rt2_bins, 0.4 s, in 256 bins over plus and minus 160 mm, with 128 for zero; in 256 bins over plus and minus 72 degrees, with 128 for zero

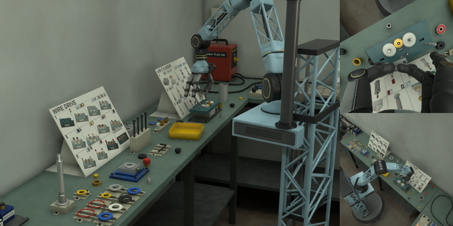R 600 -224 127, -12 9 -99, 29 96 5, 3, tips 0 -15 157, 30 95 176, 0 11 159, -30 96 176. Base. Camera -812 2098 809, 55 -78 -28, -82 -57 -1

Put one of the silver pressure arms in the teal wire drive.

0 128 128 120 128 128 128 255 128 128 128 128 128 128 128 128 128 128 128 128 128 128 128
